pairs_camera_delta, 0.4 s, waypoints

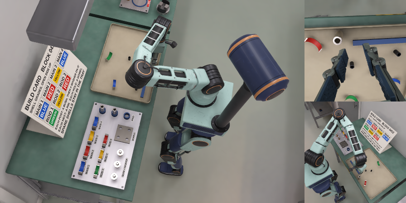R 3 -224 1793, -16 48 86, 4 88 -48, 35. Base. Camera 1641, 10 -42 -90

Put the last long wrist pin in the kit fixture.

position x=+19 y=-24 z=+21 rotation rx=+3.0 ry=+5.6 rz=+3.0 | base forward=+0 left=+0 turn_left=+0.0
